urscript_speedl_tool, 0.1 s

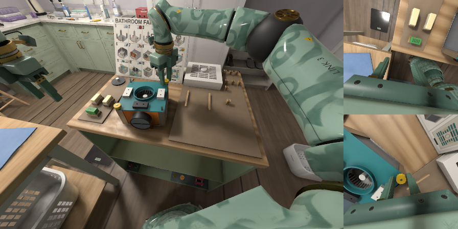R -26 291 441, 1 100 0, 64 -1 77, 32. L -405 248 286, 0 100 0, 98 0 -19, 60. Base. Head -17 50. Camera 1262, 0 77 64, 100 0 0

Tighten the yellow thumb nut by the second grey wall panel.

speedl(in_tool([0.001, 0.001, 0.000, 0.06, -0.05, -1.83]), a=5) # right
rq_move(180) # right
speedl(in_tool([0.000, 0.000, 0.000, 0.00, 0.00, 0.00]), a=5) # left
rq_move(115) # left
set_base([0.000, 0.000, 0.00])
set_head([0.00, 0.00])
